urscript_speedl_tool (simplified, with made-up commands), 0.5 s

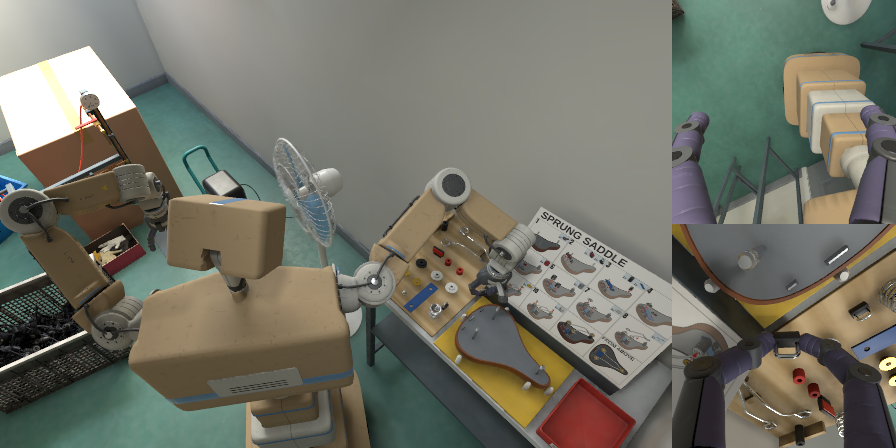R 375 1097 610, -1 99 10, -100 -1 0, 18, tips 0 -15 145, 0 19 146. L -525 915 701, 0 100 0, 99 0 13, 126, tips 0 75 146, 0 -74 147. Base. Camera 1203, -5 77 63, 100 7 0

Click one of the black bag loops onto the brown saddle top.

right: speedl(in_tool([0.069, 0.015, 0.017, -0.11, -0.10, -1.00]), a=5)
right: rq_move(249)
right: set_thumb([0.000, 0.000, 0.000])
right: set_index([0.000, 0.000, 0.000])
left: speedl(in_tool([0.000, 0.000, 0.000, 0.00, 0.00, 0.00]), a=5)
left: rq_move(0)
left: set_thumb([0.000, 0.000, 0.000])
left: set_index([0.000, 0.000, 0.000])
set_base([0.000, 0.000, 0.000])
